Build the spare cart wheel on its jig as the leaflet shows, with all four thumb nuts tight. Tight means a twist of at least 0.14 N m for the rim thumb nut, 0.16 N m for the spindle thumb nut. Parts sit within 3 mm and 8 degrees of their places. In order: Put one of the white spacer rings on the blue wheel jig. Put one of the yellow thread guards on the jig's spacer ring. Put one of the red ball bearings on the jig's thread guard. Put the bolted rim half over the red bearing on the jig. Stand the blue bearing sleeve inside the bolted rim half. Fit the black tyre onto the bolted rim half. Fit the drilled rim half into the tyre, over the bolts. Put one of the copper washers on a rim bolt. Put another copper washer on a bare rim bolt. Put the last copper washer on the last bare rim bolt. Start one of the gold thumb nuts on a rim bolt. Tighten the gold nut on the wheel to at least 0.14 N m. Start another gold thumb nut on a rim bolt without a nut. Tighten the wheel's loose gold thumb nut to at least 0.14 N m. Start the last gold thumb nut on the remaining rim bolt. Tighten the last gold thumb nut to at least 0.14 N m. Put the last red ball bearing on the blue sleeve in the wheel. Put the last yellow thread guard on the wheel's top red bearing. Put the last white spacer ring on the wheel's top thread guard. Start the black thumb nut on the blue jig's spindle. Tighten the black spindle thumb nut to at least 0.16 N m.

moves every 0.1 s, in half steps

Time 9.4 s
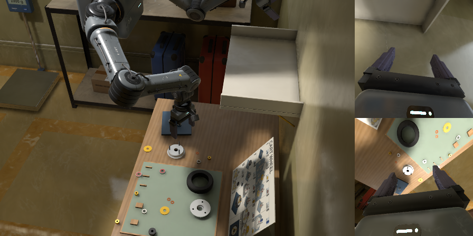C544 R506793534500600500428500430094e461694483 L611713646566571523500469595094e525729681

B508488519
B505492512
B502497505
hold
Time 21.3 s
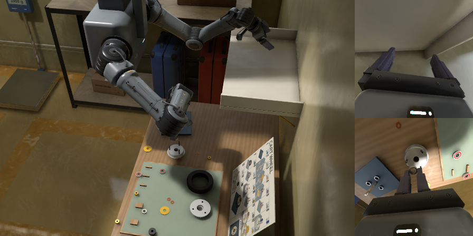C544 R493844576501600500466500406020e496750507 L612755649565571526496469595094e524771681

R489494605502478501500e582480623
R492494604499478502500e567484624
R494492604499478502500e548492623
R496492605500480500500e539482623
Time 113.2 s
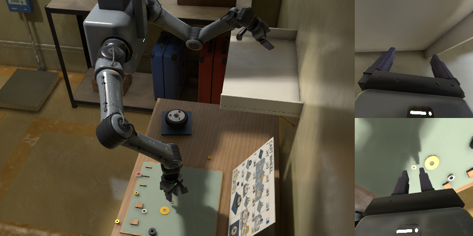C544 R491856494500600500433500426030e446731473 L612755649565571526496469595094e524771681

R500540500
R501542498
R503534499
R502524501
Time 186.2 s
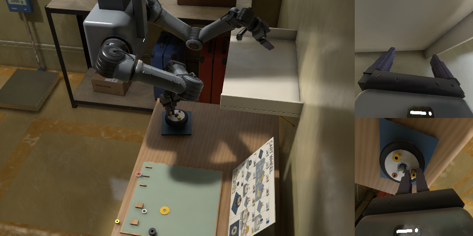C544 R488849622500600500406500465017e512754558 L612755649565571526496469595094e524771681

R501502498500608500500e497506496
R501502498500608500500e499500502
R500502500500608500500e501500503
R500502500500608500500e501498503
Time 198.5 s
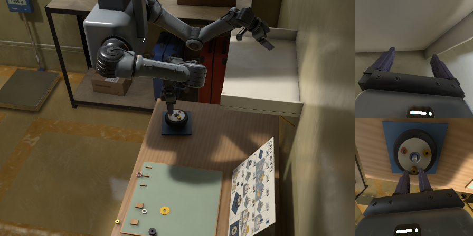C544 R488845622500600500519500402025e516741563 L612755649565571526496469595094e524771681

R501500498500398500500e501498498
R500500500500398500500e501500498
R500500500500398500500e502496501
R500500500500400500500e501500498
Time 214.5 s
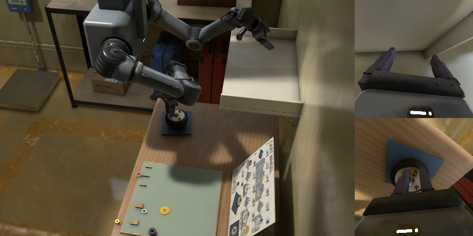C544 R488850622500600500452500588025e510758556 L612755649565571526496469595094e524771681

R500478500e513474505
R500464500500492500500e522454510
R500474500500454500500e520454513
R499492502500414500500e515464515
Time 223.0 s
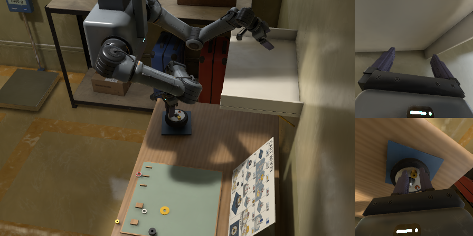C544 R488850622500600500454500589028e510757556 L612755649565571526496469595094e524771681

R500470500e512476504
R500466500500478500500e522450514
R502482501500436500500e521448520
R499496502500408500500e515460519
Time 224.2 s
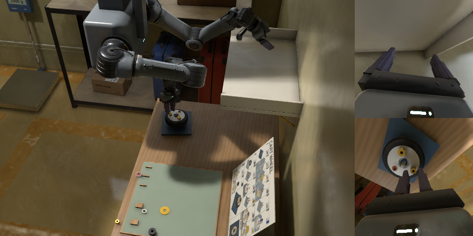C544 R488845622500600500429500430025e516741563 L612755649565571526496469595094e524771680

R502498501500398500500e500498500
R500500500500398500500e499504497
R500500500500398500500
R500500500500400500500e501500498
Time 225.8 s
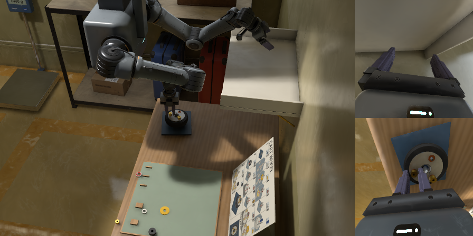C544 R488849622500600500600500495025e515746562 L612755649565571526496469595094e524771681

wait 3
R500500500500500500475
hold
R501500498
hold
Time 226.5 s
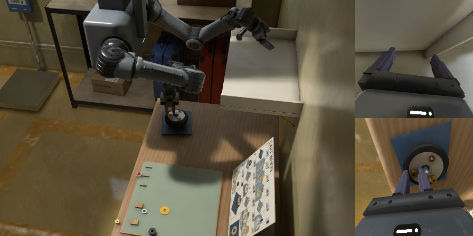C544 R488850622500600500600500495025e514747562 L612755649565571526496469595094e524771681

hold
hold
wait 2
R500500500500504500500
R500502500500516500500
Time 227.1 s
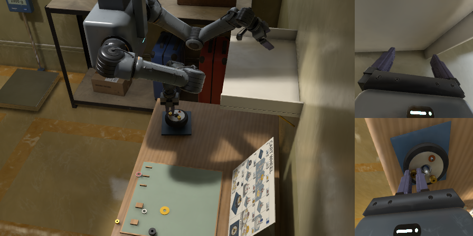C544 R488850622500600500600500494017e514747561 L612755649565571526496469595094e524771681

R500502500500536500500
R500502500500568500500
R500502500500594500500
R500502500500604500500
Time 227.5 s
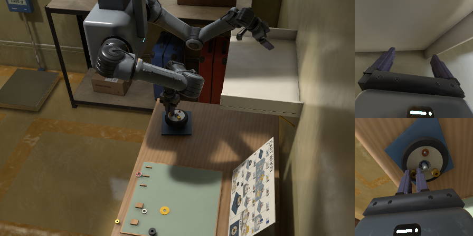C544 R488850622500600500591500458017e512752559 L612755649565571526496469595094e524771681

R500502500500608500500e492520489
R500502500500610500500e497510494
R500502500500608500500e499502497
R500502500500606500500e498502499
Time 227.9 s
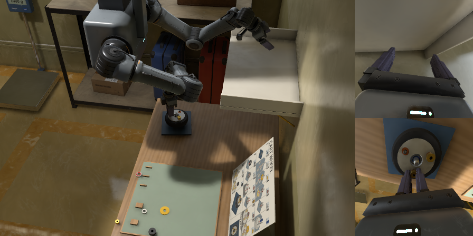C544 R488850622500600500531500405016e511755557 L612755649565571526496469595094e524771681

R500502500500606500500e503494504
R500500500500598500500
R500500500500582500500e494514494
R498500499500548500500
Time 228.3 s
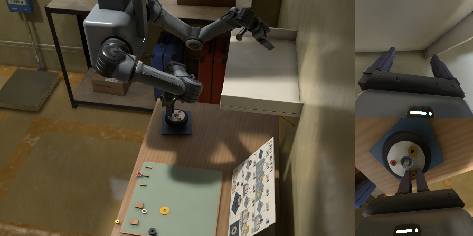C544 R488850622500600500452500412016e511756557 L612755649565571526496469595094e524771681

R501500498500516500500
hold
hold
R500500500500522500500e506486510
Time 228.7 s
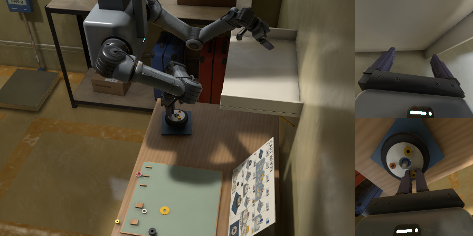C544 R488850622500600500446500416016e511756556 L612755649565571526496469595094e524771681

R500500500500546500500
R501500498500556500500e498504499
R498500499500558500500e501498503
R500500500500556500500e503490506
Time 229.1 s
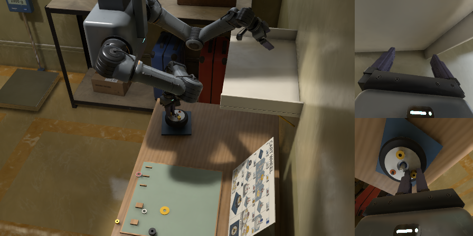C544 R488850622500600501418501442017e511755557 L612755649565571526496469595094e524771681

R500500500500554500500
R500500500500550500500
R498500499500540500500e500502500
R498500499499524502500
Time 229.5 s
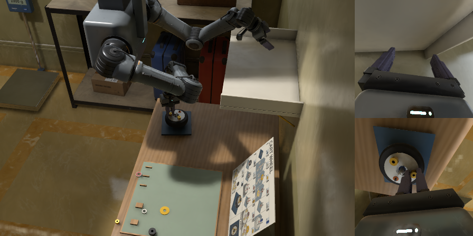C544 R488850622501600500403501476016e511755557 L612755649565571526496469595094e524771681

R500500500
hold
hold
R500500500500498500515
R500500500500500500509
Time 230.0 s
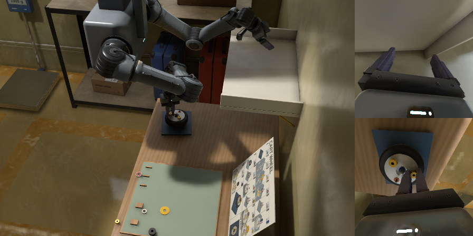C544 R488850622500600500402500479016e511755557 L612755649565571526496469595094e524771681

R500500500500500500500
hold
hold
hold
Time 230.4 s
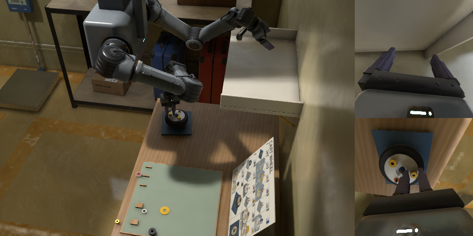C544 R488850622500600500402500479025e511755557 L612755649565571526496469595094e524771681

R500490500
R500474500e511474506
R497464489500496500500e520452504
R489466469500488500500e520452488
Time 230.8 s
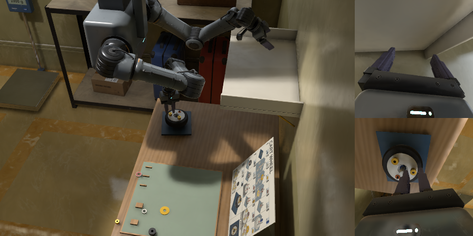C544 R488845620500600500403500476025e513750557 L612755649565571526496469595094e524771681

R479478441500482500500
R470494416500482500500
R466504402500484500500
R463506399500482500500
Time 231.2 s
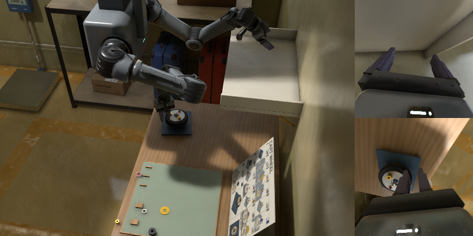C544 R481843602500600501407500464025e514746544 L612755649565571526496469595094e524771680

R463508399500480500500e477504404
R465510400499480502500
R463510399499480502500e455506390
R465508400500480500500e426518367
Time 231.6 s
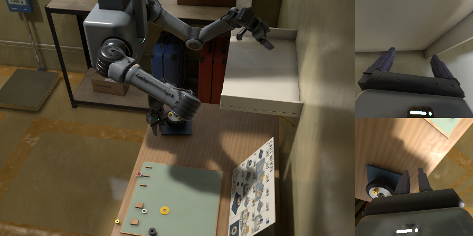C544 R473845579500600501414500449025e507746521 L612755649565571526496469595094e524771681

R463508399500480500500e390526350
R463508399500480500500e365514350
R464510397498480499500e361486369
R464510397498480499500e363458388
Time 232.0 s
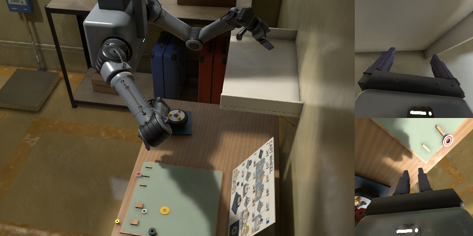C544 R464847557500600500422500437025e479748490 L612755649565571526496469595094e524771680

R465508400500480500500e352442400
R467508401503480499500e327442421
R465508400501480498500e318446446
R463508399500480500500e339446471
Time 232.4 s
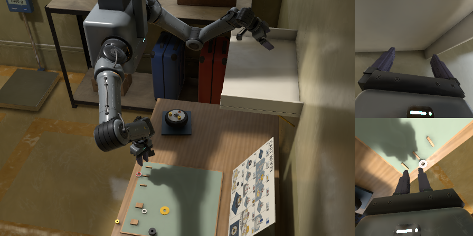C544 R456849535500600500432500427025e443736474 L612755648565571526496469595094e524771680

R464508397500478500500
R465508395500478500500
R464508397500480500500
R464508401501480498500
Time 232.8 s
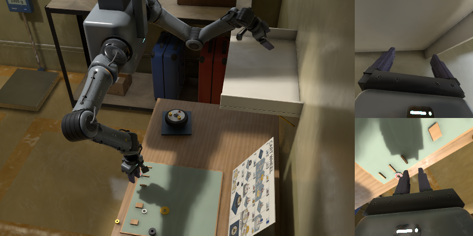C544 R449851515499600500443500418025e418724473 L612755649565571526496469595094e524771680

R466508402501480498500
R465508400500480500500
R465508400498480499500
R465508400498480499500
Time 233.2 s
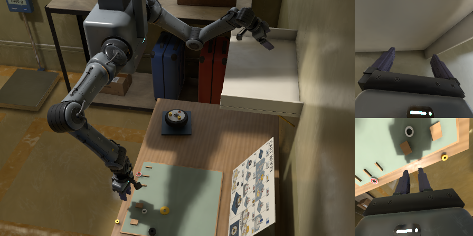C544 R439853490500600500458500409025e408716476 L612755649565571526496469595094e524771680

R465508404500480500500e476488507
R469506409500482500500e486494506
R476504426500486500500e497496501
R481504451500490500500e500498500
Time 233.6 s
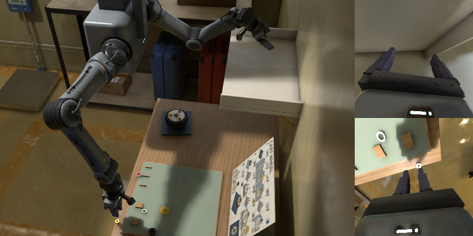C544 R433854474500600501469501405025e405714477 L612755649565571526496469595094e524771680

R491502475
R495502493
hold
hold
R500500500499500502507
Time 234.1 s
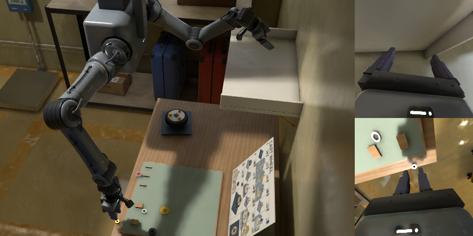C544 R432854470500600500471500404025e406714477 L612755649565571526496469595094e524771681

hold
hold
hold
hold
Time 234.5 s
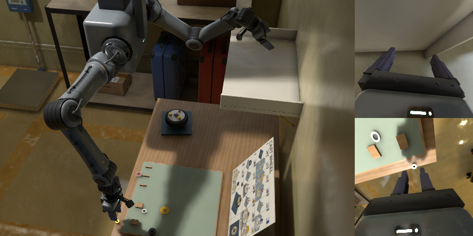C544 R432854470500600500471500404032e406714477 L612755649565571526496469595094e524771681

hold
R500504500
R501520498
R501536498
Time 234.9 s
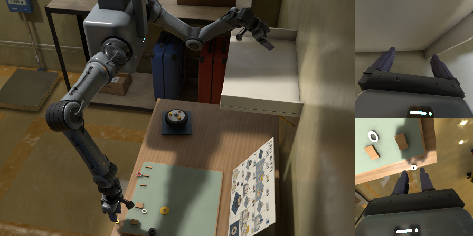C544 R432857470500600500471500404032e407715476 L612755648565571526496469595094e524771681

R503544499
R500542500
R500536500
R500528500
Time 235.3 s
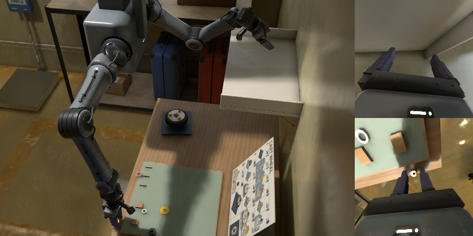C544 R432866470500600500471500404032e415722474 L612755649565571526496469595094e524771681

R500516500
R500504500
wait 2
R500500500500500500476
hold
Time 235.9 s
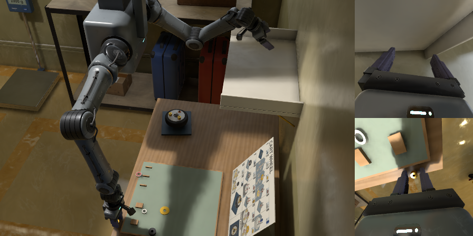C544 R432867470500600500471500404032e417723473 L612755649565571526496469595094e524771681

hold
hold
hold
hold
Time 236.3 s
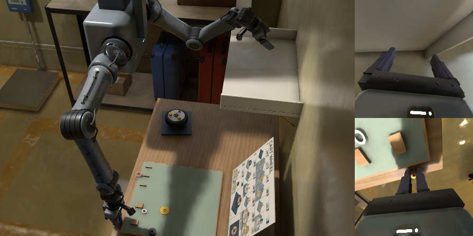C544 R432867470500600500471500404017e417723473 L612755649565571526496469595094e524771681

R500498500
R500482500500498500500
R503460504500496500500
R509438521500490500500e459452510 Le501500498
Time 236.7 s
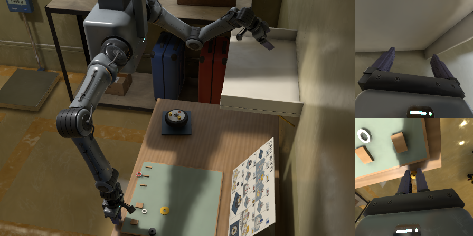C544 R432863470500600500472500404017e413720474 L612755649565571526496469595094e524771681

R518426543500484500500e454446514
R526434566500482500500
R535450582500482500500
R539466593502484501500
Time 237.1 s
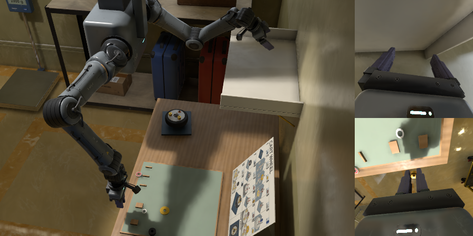C544 R438849484500600499485499401017e406711477 L612755649565571526496469595094e524771680

R541476597502488501500
R540482599500490500500
R540488599500490500500
R540492599500490500500
